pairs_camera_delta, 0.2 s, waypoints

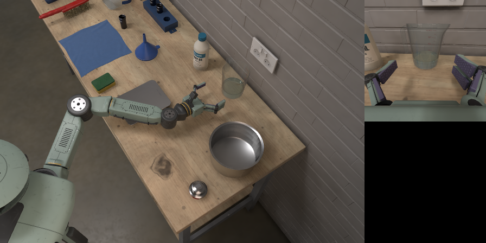R 141 -124 1506, 80 -46 39, 60 68 -42, 120. Camera 2198, -1 -52 -86

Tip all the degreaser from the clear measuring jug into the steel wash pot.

position x=+26 y=-10 z=+16 rotation rx=+0.5 ry=-0.1 rz=-0.9 grip=+1
